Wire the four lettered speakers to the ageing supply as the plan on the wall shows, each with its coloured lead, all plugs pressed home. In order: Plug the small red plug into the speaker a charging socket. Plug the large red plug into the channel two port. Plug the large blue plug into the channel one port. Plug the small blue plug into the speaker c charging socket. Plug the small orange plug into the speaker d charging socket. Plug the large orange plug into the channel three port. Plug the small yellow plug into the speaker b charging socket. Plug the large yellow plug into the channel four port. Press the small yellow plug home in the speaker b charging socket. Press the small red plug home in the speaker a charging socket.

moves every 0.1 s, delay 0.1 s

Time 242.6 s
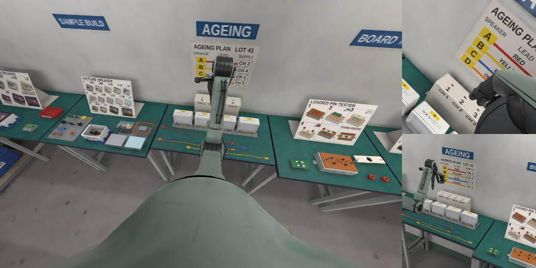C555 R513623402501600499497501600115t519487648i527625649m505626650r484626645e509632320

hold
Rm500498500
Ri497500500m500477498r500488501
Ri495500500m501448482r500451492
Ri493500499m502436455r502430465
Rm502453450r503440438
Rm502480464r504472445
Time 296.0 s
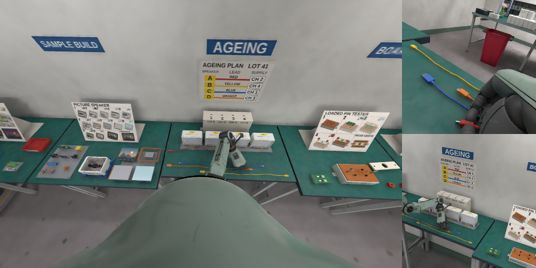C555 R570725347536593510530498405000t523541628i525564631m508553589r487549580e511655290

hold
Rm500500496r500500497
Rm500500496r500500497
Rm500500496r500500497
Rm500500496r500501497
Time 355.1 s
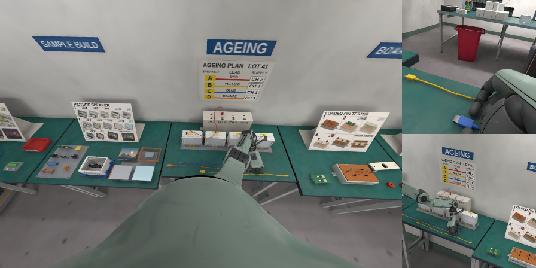C555 R601725341545589497496499400012t523535628i524579630m508552589r486548580e535634310

hold
Rt499499502i500499501
Rt499503501i500496500
hold
Rt499503501i500496501
Ri500496501
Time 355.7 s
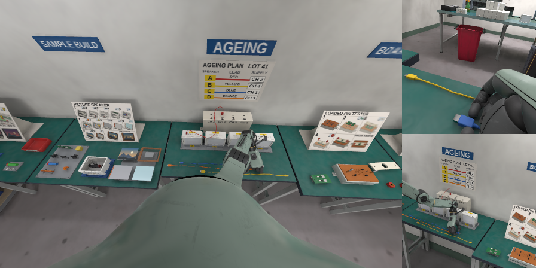C555 R601725341545589498496499400008t523537628i524576630m508552589r486549580e535634310

Rt499502501i500496501
Rt499502501i500495500
Rt499503500i501495500
Ri501495500
Rt499499500i500499499
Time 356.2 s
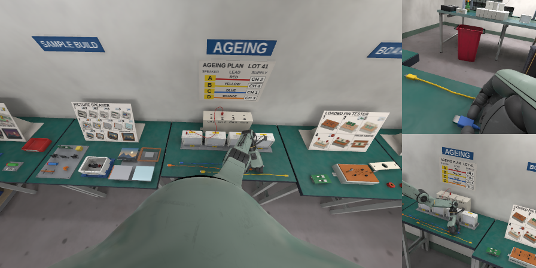C555 R601725341545589497496499400004t523539628i524571631m508552589r486549580e535634310

Rt499501499i500498498m500500498r500500498
Rt499504499i500497498m500500496r500500496
hold
Rt500504500i501496499m500500496r500500496
Rm500500496r500500497
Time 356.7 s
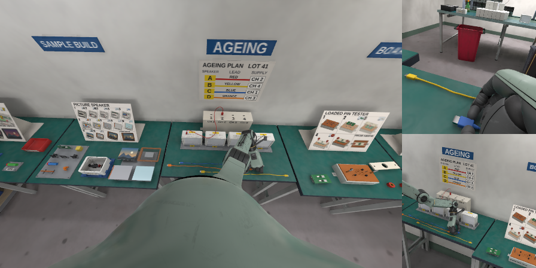C555 R601725341545589498496499400003t523539627i524570630m508553585r487549576e535634310

Rm500500496r500500497
Rt499505499m500500496r500501497
hold
Ri500496498m500500496r500501497
R499502497
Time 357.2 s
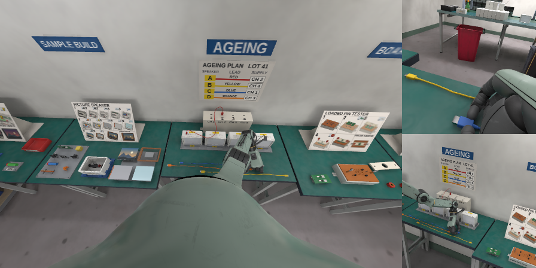C555 R601725341545589497496499400003t523539627i525570630m508553580r486550571e535634310

R499500497m500501497r500501497
R499496498
R500492498
R500489499t501504499i501496498r500501499
R500488499t501503500i501496499
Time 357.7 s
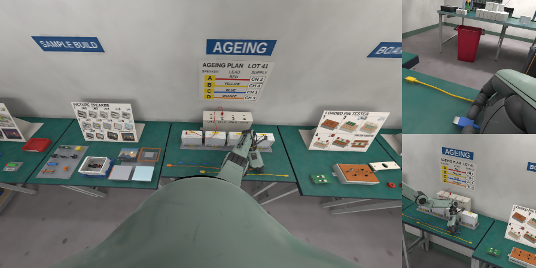C555 R601723340545589497496499400003t522539628i524570630m508554576r486551568e533637306

R500492500t501501500i500498499m500500501r500500501
Rm500500503r500499502
Ri500498499r500499503
Rt500502499m500499503r500499503
R499498500
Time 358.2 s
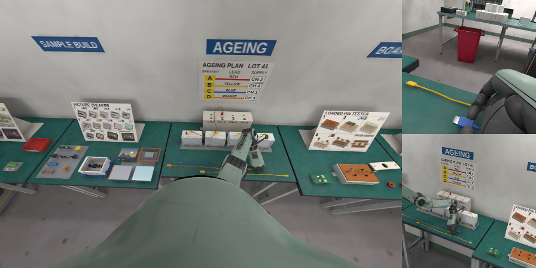C555 R601720340545589497496499400004t523539628i524570630m508554579r486550570e532639304

R498493501500496501500m500500502
R497487501500490503500
R495484500499486504500m500500501
R493484500498483504500t501503499i501497499
R492484500498480505500t501504499m500500498r500501499
